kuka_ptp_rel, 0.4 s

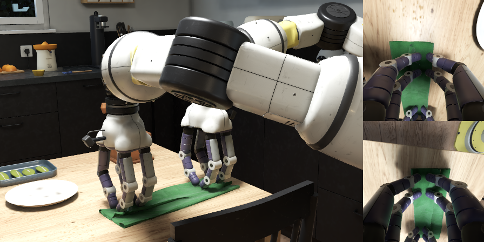R joints 117 3 -116 74 -58 76 80, 750 36 775, 0 0 -100, -94 33 0, 11, tips 30 -19 234, 29 18 234, -29 18 234, -29 -19 234. L joints 114 27 -117 72 -66 81 20, 856 288 775, 0 0 -100, 94 -33 0, 12, tips 30 19 235, 29 -18 234, -29 -19 234, -29 19 235. Torso joints 386. Camera 131 1174 1232, 51 -83 -21, -85 -52 -2

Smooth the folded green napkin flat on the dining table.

R: PTP_REL {A1 0.21, A2 0.09, A3 0.05, A4 0.76, A5 -0.02, A6 -0.23, A7 0.56}
R: GRIP(83.4)
R: SET_thumb({thumb_x 0.0, thumb_y -37.7, thumb_z -0.4})
R: SET_index({index_x 0.0, index_y 39.2, index_z -0.6})
R: SET_middle({middle_x 0.0, middle_y 43.5, middle_z -2.0})
R: SET_ring({ring_x 0.0, ring_y -43.5, ring_z -1.7})
L: PTP_REL {A1 0.28, A2 0.61, A3 -0.03, A4 1.17, A5 -0.16, A6 -0.14, A7 0.52}
L: GRIP(90.8)
L: SET_thumb({thumb_x -0.7, thumb_y 46.5, thumb_z -1.5})
L: SET_index({index_x 0.0, index_y -43.1, index_z -0.4})
L: SET_middle({middle_x 0.0, middle_y -54.2, middle_z -3.3})
L: SET_ring({ring_x 0.0, ring_y 52.3, ring_z -3.1})
